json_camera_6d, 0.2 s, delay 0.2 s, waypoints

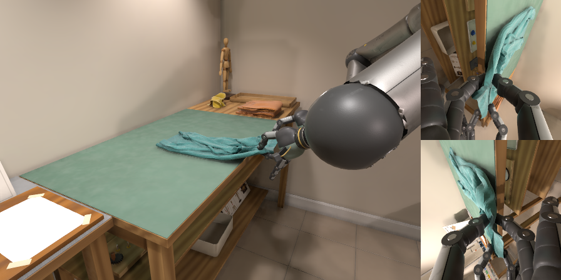R 229 -10 911, -86 44 27, 47 88 7, 0, tips 0 -10 147, 23 83 144, 0 8 149, -23 82 144. L 168 31 808, -52 23 82, -48 -88 -6, 0, tips 0 9 146, 23 -88 141, 0 -9 149, -23 -81 144. Base. Camera 1207, -1 -93 -36
{"right": {"position": [0.229, -0.010, 0.911], "rotation": [0.208, -0.185, 0.960, 0.474, 0.878, 0.067], "gripper": 0.000, "thumb": [0.000, -0.010, 0.147], "index": [0.023, 0.083, 0.144], "middle": [0.000, 0.008, 0.149], "ring": [-0.023, 0.082, 0.144]}, "left": {"position": [0.168, 0.031, 0.808], "rotation": [-0.707, 0.424, -0.566, -0.476, -0.877, -0.063], "gripper": 0.000, "thumb": [0.000, 0.009, 0.146], "index": [0.023, -0.088, 0.141], "middle": [0.000, -0.009, 0.149], "ring": [-0.023, -0.081, 0.144]}, "base": [0.000, 0.000, 0.000]}

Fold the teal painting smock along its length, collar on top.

{"right": {"position": [0.253, -0.033, 0.886], "rotation": [0.216, -0.167, 0.962, 0.511, 0.859, 0.034], "gripper": 0.000, "thumb": [0.000, 0.008, 0.138], "index": [0.023, 0.088, 0.140], "middle": [0.000, -0.020, 0.133], "ring": [-0.023, 0.077, 0.145]}, "left": {"position": [0.192, 0.008, 0.786], "rotation": [-0.697, 0.444, -0.563, -0.514, -0.857, -0.039], "gripper": 0.000, "thumb": [0.000, -0.008, 0.137], "index": [0.023, -0.088, 0.140], "middle": [0.000, 0.019, 0.134], "ring": [-0.023, -0.080, 0.145]}, "base": [0.000, 0.000, 0.000]}
